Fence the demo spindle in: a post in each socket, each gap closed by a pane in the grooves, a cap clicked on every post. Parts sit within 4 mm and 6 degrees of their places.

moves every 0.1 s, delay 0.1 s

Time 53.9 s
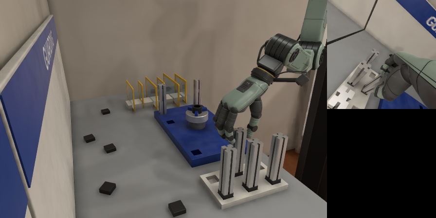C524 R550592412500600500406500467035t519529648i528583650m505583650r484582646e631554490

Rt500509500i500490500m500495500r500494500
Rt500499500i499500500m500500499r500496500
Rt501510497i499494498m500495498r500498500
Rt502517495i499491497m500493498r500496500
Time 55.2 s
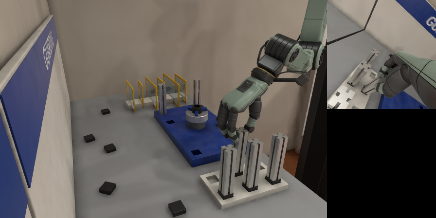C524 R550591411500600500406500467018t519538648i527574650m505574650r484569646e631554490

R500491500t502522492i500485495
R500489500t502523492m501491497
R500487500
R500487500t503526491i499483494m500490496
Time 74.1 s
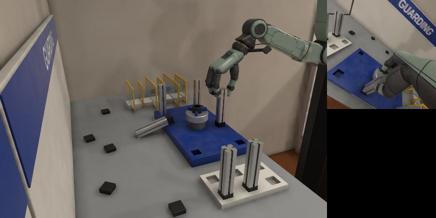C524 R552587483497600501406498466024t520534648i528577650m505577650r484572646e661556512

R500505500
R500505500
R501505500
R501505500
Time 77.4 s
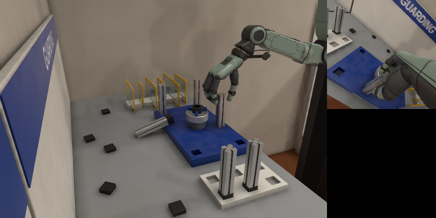C524 R552591483497600501406498466048t519523649i527590650m505590650r484590646e663556512

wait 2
R501499501
R501496501500500499500
R501490501
R500485500499501499500
R500483500
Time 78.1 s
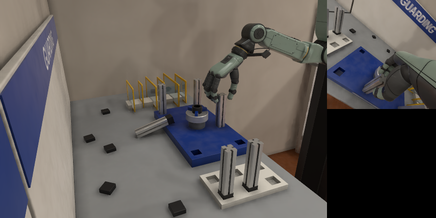C524 R553588484498600501406498466048t519523649i527590650m505590650r484590646e661556512

R499483500500500499500
R499486500500500498500
R499491500
hold
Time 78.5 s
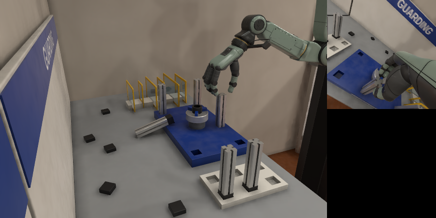C524 R553582484500600500406500467048t519523649i527590650m505590650r484590646e658556511

R500499499
hold
hold
R496494499r500501500
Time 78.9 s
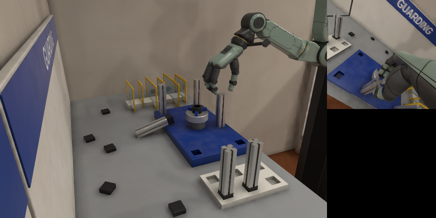C524 R553581483500600500406500467048t519523649i527590650m505590650r484590646e658556511

R490487497t500496500i500504500m500503500r500504500
R483482495
R478480495500501500500t500497500
R476482497501507499500
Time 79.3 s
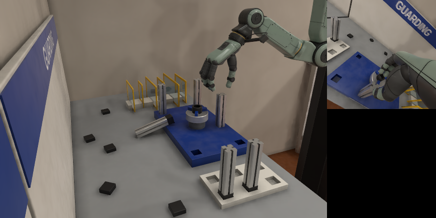C524 R548576482500600500406500467054t519520649i527592650m505592650r484593646e651557510

R476487498501514499500
R476491499501517500500
R476494500502517500500
R475495500502516499500
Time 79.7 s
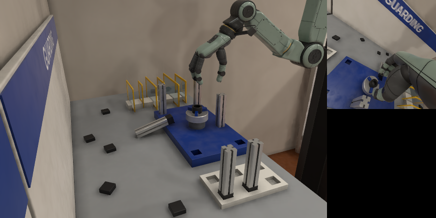C524 R536570481501600502401502488055t519519649i527593650m505593650r484594646e635556506

R474495500502516499500
R475495500502516500500
R475495501502516500500
R475495501502517500500
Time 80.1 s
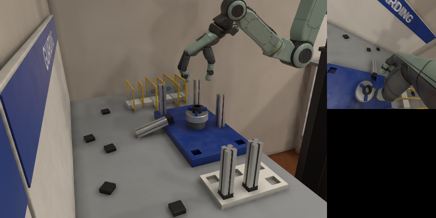C524 R525568481504600504401503513055t519519649i527593650m505593650r484594646e622554501

R475494501502517500500
R475495500502516500500
R476496500502516499500
R476495501502516499500
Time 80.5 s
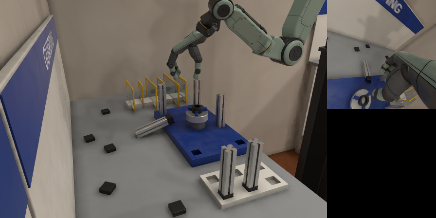C524 R514566482506600505408504538055t519519649i527593650m505593650r484594646e609549496

R475495502502516500500
R475495501502516500500
R475494500502516499500
R474494500502516499500
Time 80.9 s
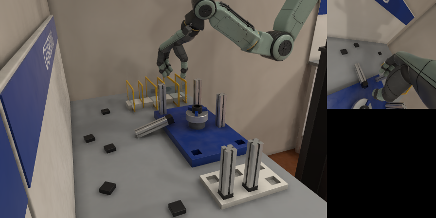C524 R503564482509599506420504560055t519519649i527593650m505593650r484594646e595541490

R475495500502517500500
R475495500502517500500
R475496500502516500500
R474496501502516500500
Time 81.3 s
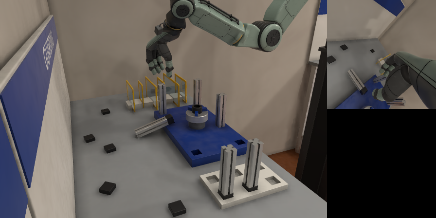C524 R492561482512599506439503579055t519519649i527593650m505593650r484594646e581530485

R475495501502516500500
R477495502502514500500
R479496502501513500500
R484496502500510500500
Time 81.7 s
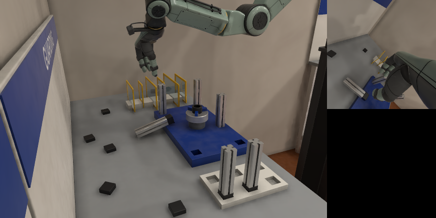C524 R481560483514599506459500591055t519519649i527593650m505593650r484594646e568513482

R490497502501507500500
R496499501
hold
hold
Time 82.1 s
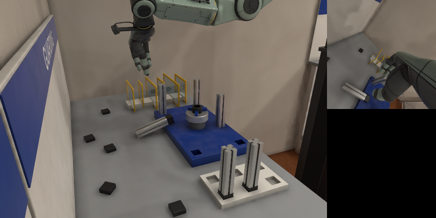C524 R477559483515599505468500595055t519519649i527593650m505593650r484594646e564507481

hold
hold
hold
hold
R501501500
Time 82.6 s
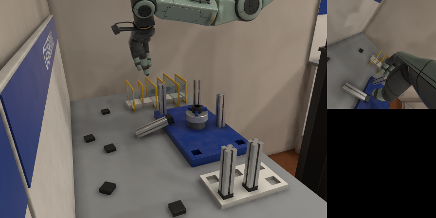C524 R477559483515599506467500595055t519519649i527593650m505593650r484594646e564507481

R501505500e500505500
R500510500e500511500
R499515500e499516500
R499520500e500520500
